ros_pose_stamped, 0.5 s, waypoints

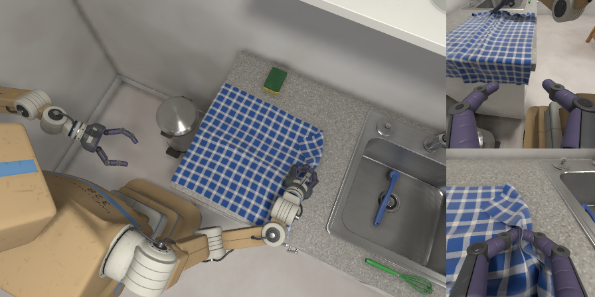R 488 -568 941, 82 -17 -55, -19 -98 2, 1, tips 0 -10 145, 0 7 145. L 260 1 1009, 12 -86 -50, -99 -14 0, 65, tips 0 41 146, 0 -41 146. Camera 142 -389 1956, 27 12 -96, 43 -90 1
right_pose: {position: {x: 0.4877, y: -0.5682, z: 0.9414}, orientation: {x: 0.876, y: -0.079, z: 0.473, w: 0.055}}
right_gripper: {position: 0.0007}
right_thumb: {thumb_x: 0.0000, thumb_y: -0.0099, thumb_z: 0.1449}
right_index: {index_x: 0.0000, index_y: 0.0074, index_z: 0.1445}
left_pose: {position: {x: 0.2604, y: 0.0011, z: 1.0092}, orientation: {x: 0.652, y: -0.568, z: 0.377, w: 0.331}}
left_gripper: {position: 0.0651}
left_thumb: {thumb_x: 0.0000, thumb_y: 0.0410, thumb_z: 0.1458}
left_index: {index_x: 0.0000, index_y: -0.0407, index_z: 0.1463}

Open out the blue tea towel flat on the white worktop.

right_pose: {position: {x: 0.4868, y: -0.5807, z: 0.9442}, orientation: {x: 0.876, y: -0.080, z: 0.473, w: 0.055}}
right_gripper: {position: 0.0000}
right_thumb: {thumb_x: 0.0000, thumb_y: -0.0068, thumb_z: 0.1435}
right_index: {index_x: 0.0000, index_y: 0.0042, index_z: 0.1427}
left_pose: {position: {x: 0.2605, y: 0.0014, z: 1.0094}, orientation: {x: 0.652, y: -0.568, z: 0.377, w: 0.331}}
left_gripper: {position: 0.0655}
left_thumb: {thumb_x: 0.0000, thumb_y: 0.0407, thumb_z: 0.1458}
left_index: {index_x: 0.0000, index_y: -0.0403, index_z: 0.1463}
